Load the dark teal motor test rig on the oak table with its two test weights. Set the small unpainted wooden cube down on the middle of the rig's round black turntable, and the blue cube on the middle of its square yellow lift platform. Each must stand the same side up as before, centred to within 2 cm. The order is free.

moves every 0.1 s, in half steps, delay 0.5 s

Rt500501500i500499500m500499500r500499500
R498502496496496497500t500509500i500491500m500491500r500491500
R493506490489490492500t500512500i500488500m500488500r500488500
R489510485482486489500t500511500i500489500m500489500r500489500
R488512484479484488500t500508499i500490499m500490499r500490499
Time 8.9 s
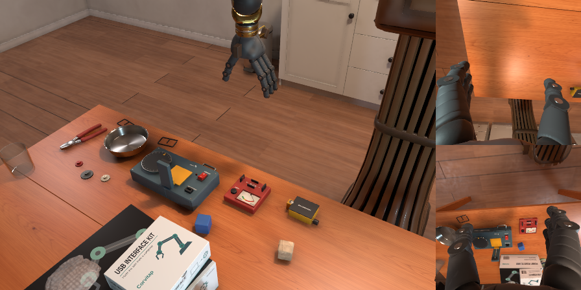C539 R512630478500600500582500443126t500425645i523574647m500574647r477574647e511520546 L600645322500600500418500557126t500576645i523426647m500426647r477426647e649598391

R492514482476482487500t500507499i500489499m500489499r500489499
R493516481475480489500t500506500i500489500m500489500r500489500
R495516480473480490500t500507500i500488500m500488500r500488500e520596552
R498516481472478493500t500507500i500487500m500487500r500487500e517578536
R502518481471478496500t500508500i500488500m500488500r500488500e507530510 L501498502
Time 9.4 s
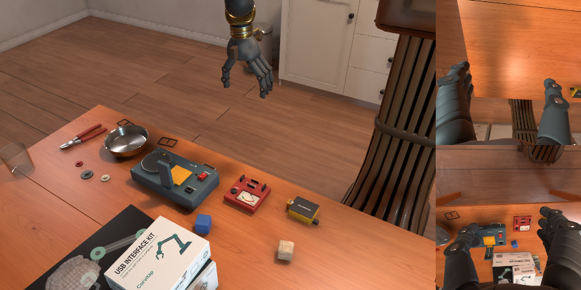C539 R511632475507599491586489450107t500436646i523561647m500561647r477561647e512527552 L600645322500600500418500557126t500576645i523426647m500426647r477426647e649598391

R503520483472480497500t500509500i500495500m500495500r500495500e501508502
R506518484473478499500t500510499i500495500m500495500r500495500e512544516
R508516483473476499500t500511500e528588531
R509514481474474501500t500511500e538616529
R510514478478474504500t500501500i500498500m500498500r500498500e542622514
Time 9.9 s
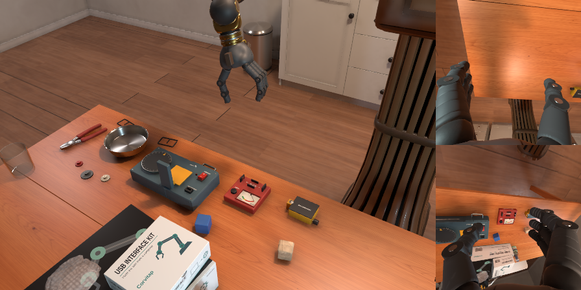C539 R509636470520593470592471473081t500445645i523543647m500543647r477543647e515546563 L600645322500600500418500557126t500576645i523426647m500426647r477426647e649598391

R506512471479472507500t500505500i500495500m500495500r500495500
R506510460481470507500t500501500i500499500m500499500r500499500
R506510446484470508500t500508499i500497500m500497500r500497500
R504512438486472509500t500503500i500501500m500501500r500501500
R505510431488472508500
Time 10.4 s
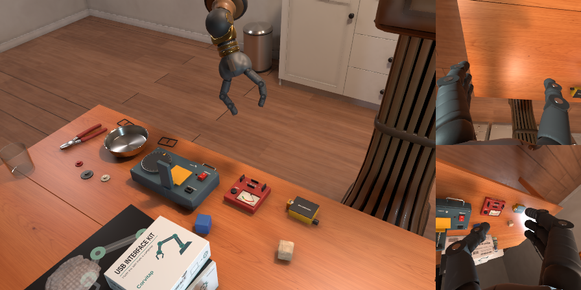C539 R511641464530583453595467503061t500458645i523537647m500537647r477537647e520563568 L600645322500600500418500557126t500576645i523426647m500426647r477426647e649598391

R506508422489470510500
R507504415492468511500i500501500m500501500r500501500
R509502410493468510500
R510502407496468511500
R509502405499470512500
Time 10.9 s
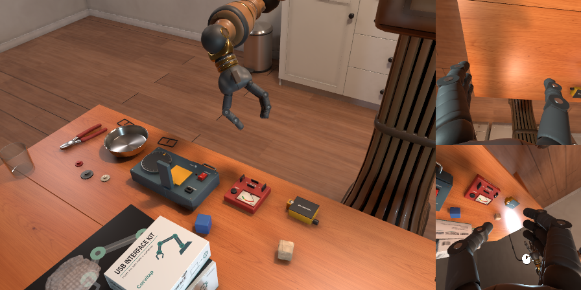C539 R513644451539577450591476534055t500463645i523535647m500535647r477535647e532597558 L600645322500600500418500557126t500576645i523426647m500426647r477426647e649598391

R510502407501470513500
R512502408504468514500
R513502410504468514500
R514502412506470513500
R518502415507470515500
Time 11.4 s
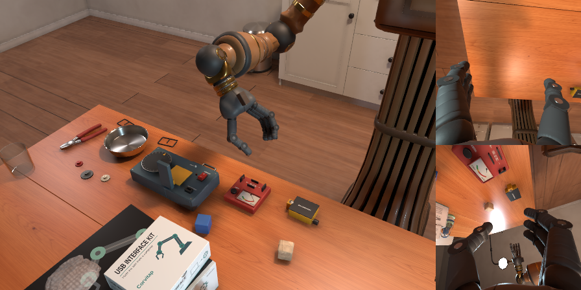C539 R516645426547578457578487562056t500462645i523535647m500535647r477535647e540617522 L600645322500600500418500557126t500576645i523426647m500426647r477426647e649598391

R520502416507470515500
R523500421507472515500
R524498429506474517500
R522496443505478515500
R517496457503482512500
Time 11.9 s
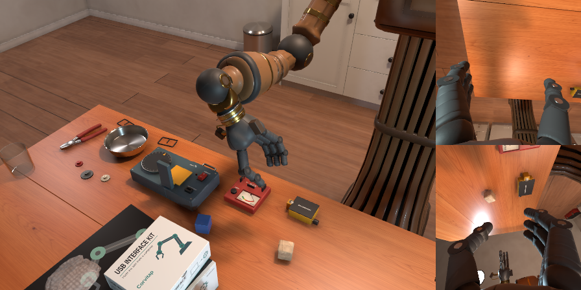C539 R519646402548584475557492582056t500462645i523535647m500535647r477535647e545613485 L600645322500600500418500557126t500576645i523426647m500426647r477426647e649598391

R511496473502490508500
R506498489502496504500
hold
hold
hold
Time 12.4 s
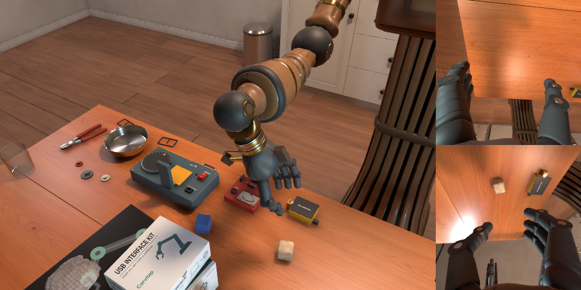C539 R525647383541591492535493593056t500462645i523535647m500535647r477535647e550598460 L601645322500600500418500557126t500576645i523426647m500426647r477426647e649598391

R501502502 L501502502
R501514502e501518502 L501512502e500514500
R499528503e500536504 L498528501e498530501
R497542504e499546503 L498542501e498542501
R497550499e499544503 L497550499e501544502
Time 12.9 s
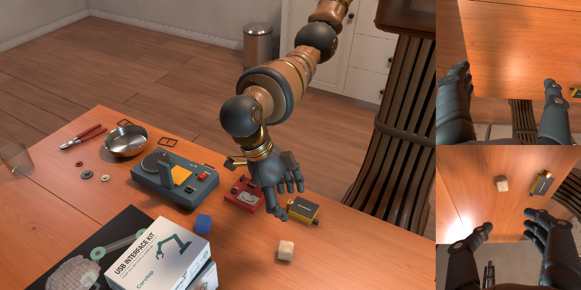C539 R526647380539592494532492594056t500462645i523535647m500535647r477535647e552593455 L601645322500600500418500557126t500576645i523426647m500426647r477426647e649598391

R500552500e500544500 L500552500e501544502
R500546500e500542500 L501548502e500544500
R501544502e500544500 L503544501e500544500
R502542499e502544499 L503542501e502544499
R502542499e502544499 L502540499e502542499
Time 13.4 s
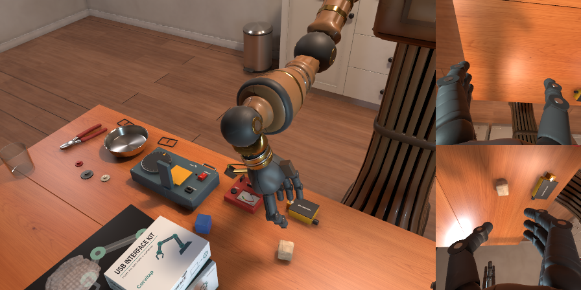C539 R526654381539592494532493594056t500462645i523535647m500535647r477535647e552600456 L600653322500600500418500557126t500576645i523426647m500426647r477426647e649604391

R502540499e500542500 L500540500e500542500
R500538500e500542500 L500540500e500542500
R500534500e500544500 L501534502e500542500
R500524500e501540502 L501524502e499536498
R501512502 L500510500
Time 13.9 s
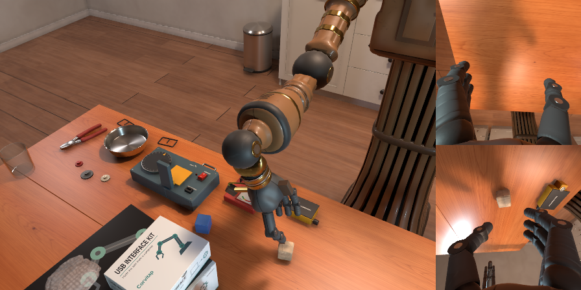C539 R526667381539592494532493594056t500462645i523535647m500535647r477535647e551612456 L600666322500600500418500557126t500576645i523426647m500426647r477426647e649616392

hold
hold
hold
R500500500
R500502500t500503500i500498500m500498500r500498500
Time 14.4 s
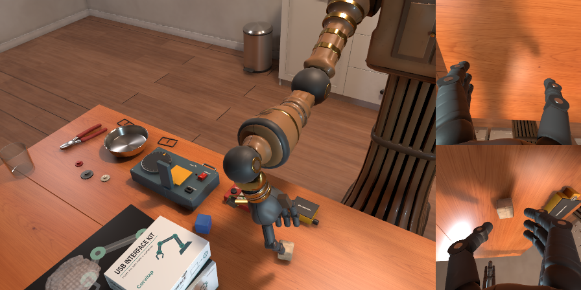C539 R526677381539592494532493594056t500462645i523535647m500535647r477535647e552623455 L600675322500600500418500557126t500576645i523426647m500426647r477426647e649628391

R503512501498500501500t500504499 L502498504
R505530497t500503500 L501498502
R508542494t500505499i500498500m500498500r500498500 L501500497
R507546492t500501500i500499500m500499500r500499500
R506538495
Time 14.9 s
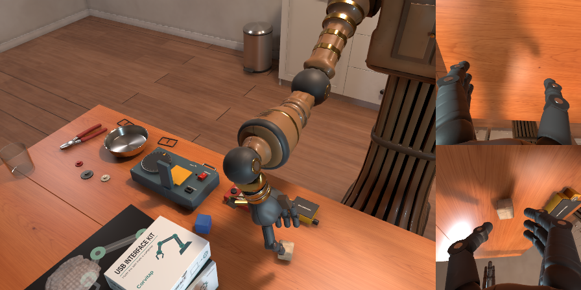C539 R526677381539592494532492594056t500462645i523535647m500535647r477535647e552624456 L600675322500600500418500557126t500576645i523426647m500426647r477426647e649628391

R506526499 L500498500
R504514500
R504506503t500499500
R501500502
hold
